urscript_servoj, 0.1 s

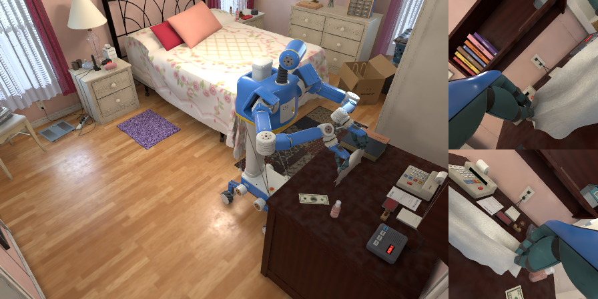R joints 70 66 -60 117 -130 76 -110, 604 -161 998, 13 0 -99, 99 -1 13, 0, tips 15 41 123, 21 54 125, 4 54 124. L joints 56 44 -53 121 12 -88 73, 609 65 998, 47 0 -89, -89 0 -47, 0, tips 16 -36 126, 22 -50 126, 4 -50 126. Torso joints 568. Base. Camera 1011 -1387 2121, -55 51 -66, 69 72 -2
servoj([1.2149, 1.1445, -1.0538, 2.0408, -2.2715, 1.3196, -1.9153]) # right
rq_move(255) # right
set_thumb([0.015, 0.041, 0.123]) # right
set_index([0.021, 0.054, 0.125]) # right
set_middle([0.004, 0.054, 0.124]) # right
servoj([0.9853, 0.7685, -0.9181, 2.1184, 0.2090, -1.5359, 1.2713]) # left
rq_move(255) # left
set_thumb([0.016, -0.036, 0.126]) # left
set_index([0.022, -0.050, 0.126]) # left
set_middle([0.004, -0.050, 0.126]) # left
set_torso([0.568])
set_base([0.000, 0.000, 0.0000])

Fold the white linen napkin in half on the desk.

servoj([1.2377, 1.0891, -1.0623, 1.9071, -2.2737, 1.2700, -1.9786]) # right
set_thumb([0.016, 0.054, 0.118]) # right
set_index([0.020, 0.045, 0.121]) # right
set_middle([0.004, 0.050, 0.123]) # right
servoj([1.0028, 0.7564, -0.9281, 2.0098, 0.1664, -1.4303, 1.2679]) # left
set_thumb([0.016, -0.049, 0.122]) # left
set_index([0.021, -0.042, 0.123]) # left
set_middle([0.004, -0.046, 0.124]) # left
set_base([0.000, 0.000, 0.0006])
